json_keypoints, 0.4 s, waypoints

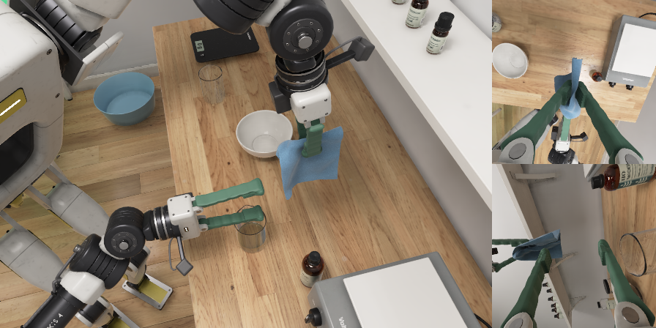R 569 210 186, 70 72 -2, -5 1 -100, 90. L 640 281 325, 10 11 -99, 71 -70 -1, 3. Camera 792 -105 828, -36 48 -80, 85 53 -6
{"right": {"points": [485.6, 124.0, 188.8, 571.9, 209.2, 241.0, 566.7, 210.7, 131.0]}, "left": {"points": [628.3, 267.8, 443.6, 648.2, 272.9, 324.8, 631.9, 289.0, 325.0]}}

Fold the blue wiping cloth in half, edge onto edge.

{"right": {"points": [492.0, 121.1, 185.2, 601.2, 183.3, 225.6, 550.5, 230.5, 140.1]}, "left": {"points": [629.0, 268.0, 452.7, 649.5, 272.6, 333.9, 632.1, 289.7, 334.1]}}
